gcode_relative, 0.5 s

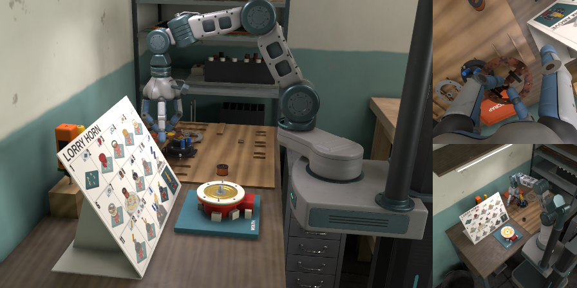R 571 -116 135, -1 1 -100, 98 21 -1, 14, tips 0 -15 158, 99 0 155, 0 18 157, -97 0 156. Base. Camera 260 1147 582, 11 -93 -36, -99 -12 2

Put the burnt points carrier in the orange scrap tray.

G91 G1 X91.3 Y-75.0 Z-31.9 A0.0 B0.3 C5.2 S0.1
